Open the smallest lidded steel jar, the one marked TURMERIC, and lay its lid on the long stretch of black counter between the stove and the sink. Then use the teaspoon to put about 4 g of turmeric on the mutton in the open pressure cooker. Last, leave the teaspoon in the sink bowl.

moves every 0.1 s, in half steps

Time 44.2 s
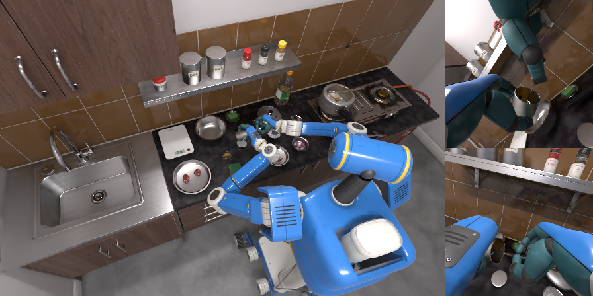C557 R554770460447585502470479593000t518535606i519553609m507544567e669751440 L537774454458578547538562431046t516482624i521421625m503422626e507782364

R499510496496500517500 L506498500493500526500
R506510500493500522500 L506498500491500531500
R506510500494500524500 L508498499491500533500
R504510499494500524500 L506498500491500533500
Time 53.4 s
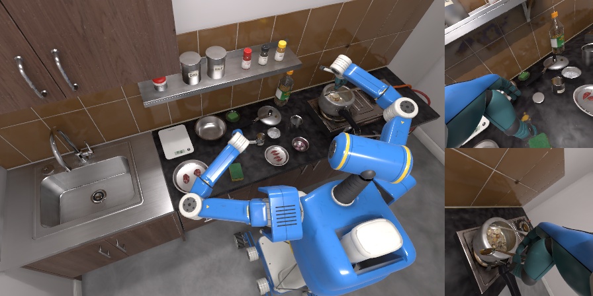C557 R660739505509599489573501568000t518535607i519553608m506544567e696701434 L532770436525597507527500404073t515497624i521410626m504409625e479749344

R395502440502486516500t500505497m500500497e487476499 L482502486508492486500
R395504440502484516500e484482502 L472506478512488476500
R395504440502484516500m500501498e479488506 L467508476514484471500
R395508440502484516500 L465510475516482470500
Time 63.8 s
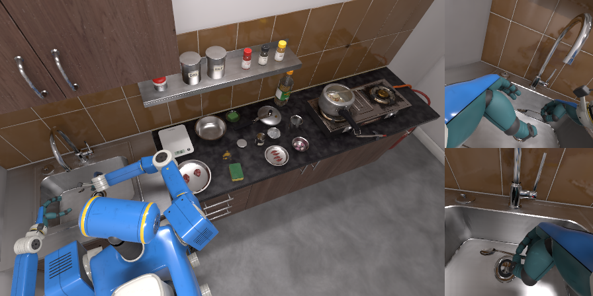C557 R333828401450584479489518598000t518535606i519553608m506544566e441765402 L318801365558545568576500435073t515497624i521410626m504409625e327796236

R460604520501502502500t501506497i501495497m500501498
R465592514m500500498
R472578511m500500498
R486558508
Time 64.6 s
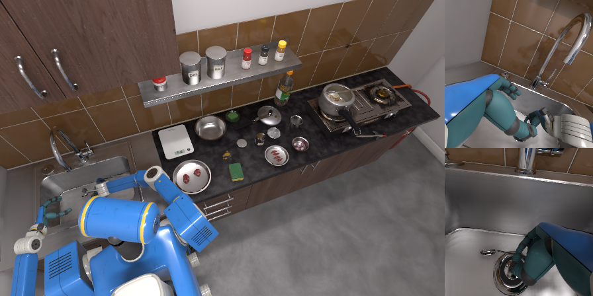C557 R326856406449584479489518598000t519535606i519553609m506545563e431780390 L318801365558545568576500435073t515497624i521410626m504409625e327796236

R509530501m500499503
R507528502m500499503
R507526502
R507524502
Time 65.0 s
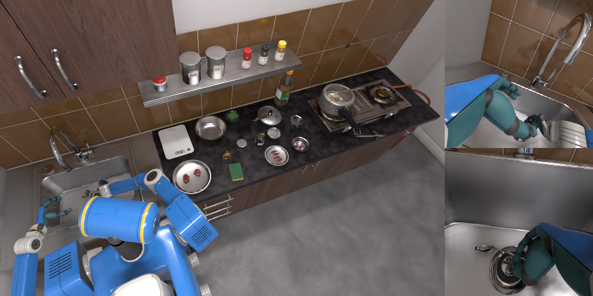C557 R327862406449584479489518598000t518535606i519553609m506544566e430783388 L318801365558545568576500435073t515497624i521410626m504409625e327796236

R506522500
R504514499
R502504499m500500501
Rt500501500i500499500
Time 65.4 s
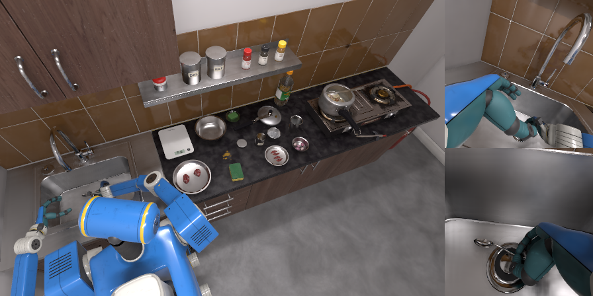C557 R327866406449584479489518598000t518535606i519553608m506544567e430785386 L318801365558545568576500435073t515497624i521410626m504409625e327796236

Rt500499500i500501500m500500499
Rt500497500i500503500m500500499
Rt500494500i500505500
Rt499485500i498517499m500500503
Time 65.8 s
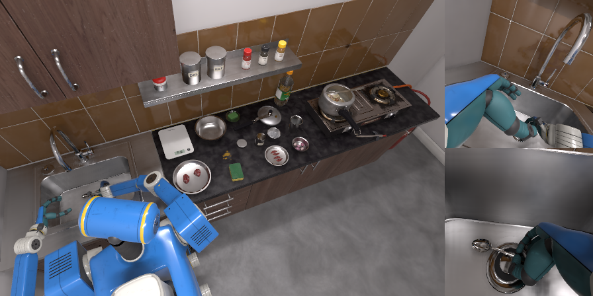C557 R327866406449584479489518598002t518532606i519556609m506544566e430785386 L318801365558545568576500435073t515497624i521410626m504409625e327796236

Rt499490500i498516499m500500506
Rt499494500m500500506
Ri499504500m500500504
Rm500500503
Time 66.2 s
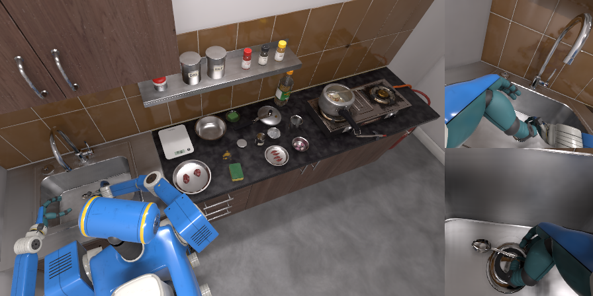C557 R327866406449584479489518598020t517522606i517571608m506544572e430785386 L318801365558545568576500435073t515497624i521410626m504409625e327796236

Ri499501500
hold
hold
R504476499
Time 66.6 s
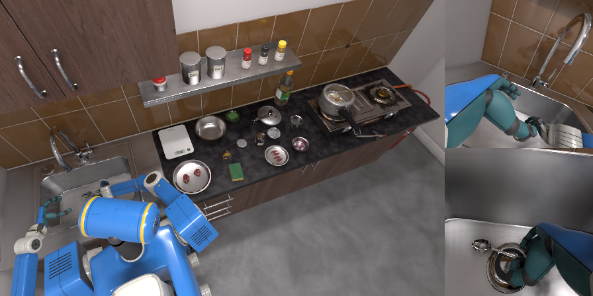C557 R327866406449584479489518598020t517522606i517571607m506543574e430785386 L318801365558545568576500435073t515497624i521410626m504409625e327796236

R504454499
R504436499
R507432495
R514422492
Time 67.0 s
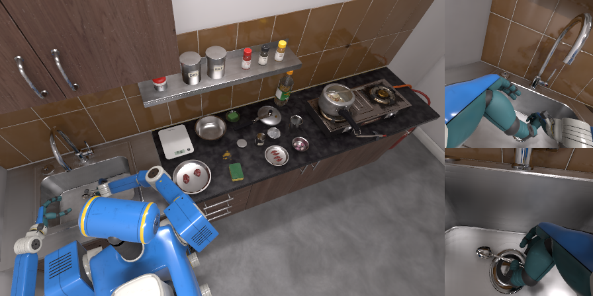C557 R327855406449583479489518598020t517522606i517572608m506543574e433780392 L318801365558545568576500435073t515497624i521410626m504409625e327796236

R523412487
R531404480
R536400476
R539396474e540450536
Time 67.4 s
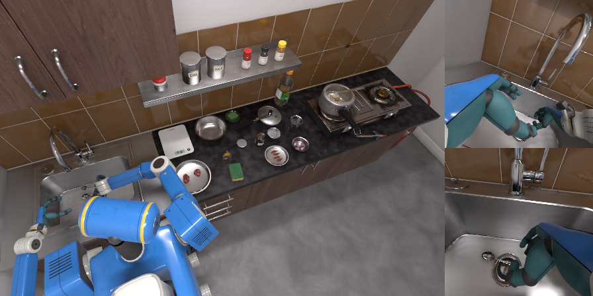C557 R333838403449583480489517598020t517522606i517572608m506543574e440770400 L318801365558545568576500435073t515497624i521410626m504409625e327796236

R538398477
R537398475
R537398475
R537396475
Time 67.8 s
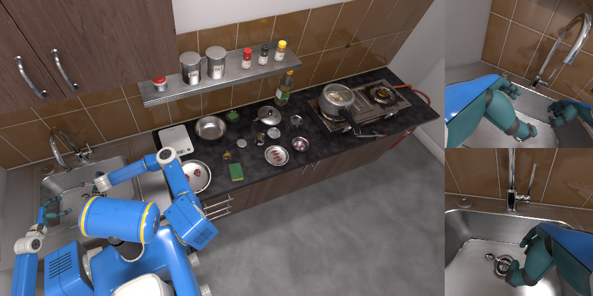C557 R340818398449583480489517598020t517522606i517572608m506543574e447759406 L318801365558545568576500435073t515497624i521410626m504409625e327796236

R537398475
R536404476
R533412479
R526432484
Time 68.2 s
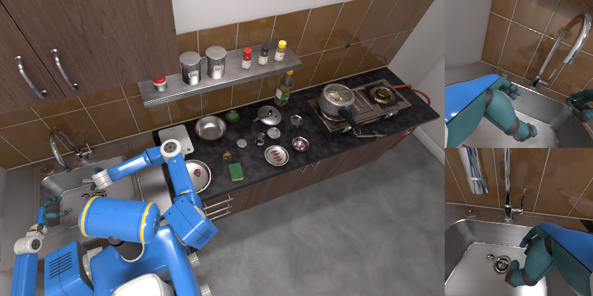C557 R347799393449583479489517598020t517522606i517572608m506543574e452749409 L318801365558545568576500435073t515497624i521410626m504409625e327796236

R519452488
R510474494
hold
hold
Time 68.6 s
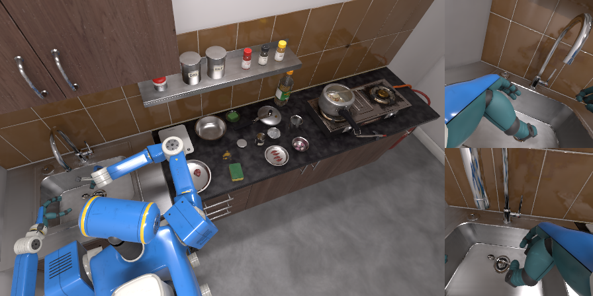C557 R349793392449584479489518598020t517522606i517572608m506543574e454745409 L318801365558545568576500435073t515497624i521410626m504409625e327796236

hold
hold
hold
hold
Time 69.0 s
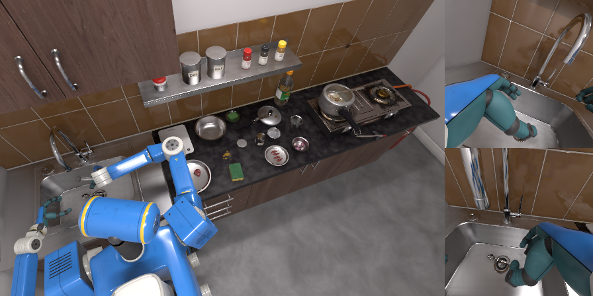C557 R349793392449584479489518598020t517522606i517572608m506543574e454745409 L318801365558545568576500435073t515497624i521410626m504409625e327796236

hold
hold
hold
hold
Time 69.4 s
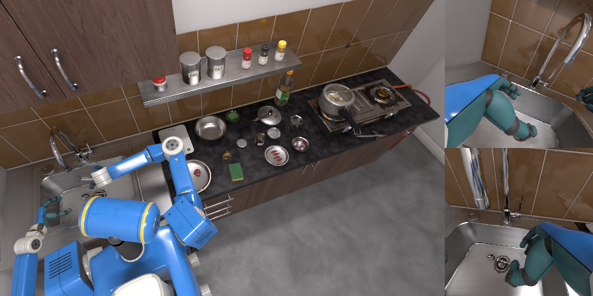C557 R349793392449584479489518598020t517522606i517572608m506543574e454745409 L318801365558545568576500435073t515497624i521410626m504409625e327796236

hold
hold
hold
hold
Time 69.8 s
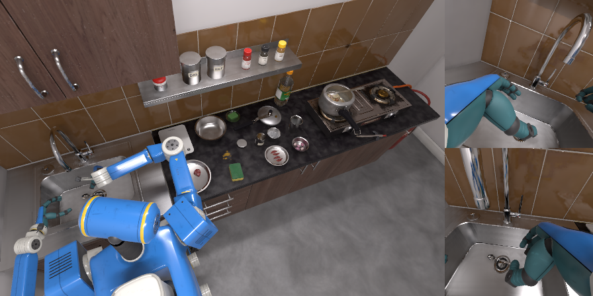C557 R349793392449584479489518598020t517522606i517572608m506543574e454745409 L318801365558545568576500435073t515497624i521410626m504409625e327796236

done
